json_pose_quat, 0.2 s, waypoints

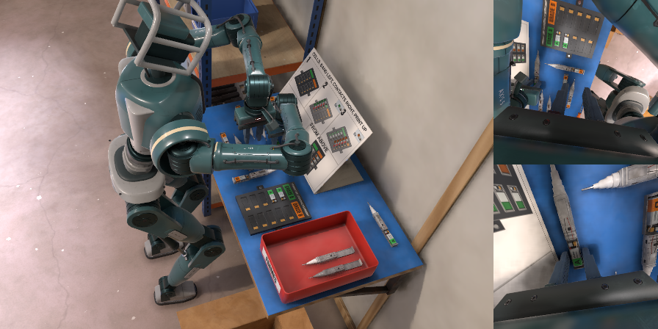R 424 -52 20, 0 0 -100, -100 -4 0, 25. L 269 -179 242, 0 0 -100, -100 -5 0, 27. Base. Camera -109 -1103 1378, 23 57 -79, 95 -30 6
{"right": {"position": [0.424, -0.052, 0.020], "rotation": [0.002, 0.721, -0.693, -0.001], "gripper": 0.025}, "left": {"position": [0.269, -0.179, 0.242], "rotation": [0.002, 0.723, -0.691, 0.000], "gripper": 0.027}, "base": [0.000, 0.000, 0.000]}

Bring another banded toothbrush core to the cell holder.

{"right": {"position": [0.424, -0.052, 0.023], "rotation": [0.002, 0.722, -0.692, -0.001], "gripper": 0.030}}
